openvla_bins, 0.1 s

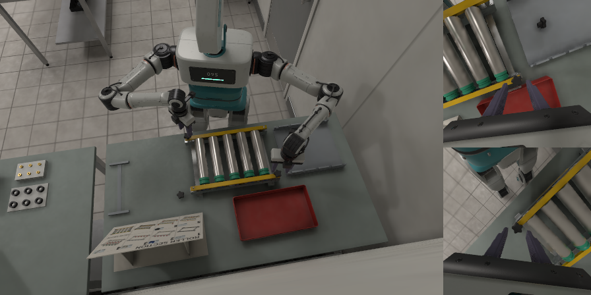R -175 -83 1281, 1 44 90, 71 63 -32, 51. L 265 99 1187, 1 44 90, 100 6 -3, 50. Base. Camera 2127, -1 -43 -90

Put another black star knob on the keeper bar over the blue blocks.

128 128 128 128 128 128 101 128 128 128 128 128 128 101 128 128 133
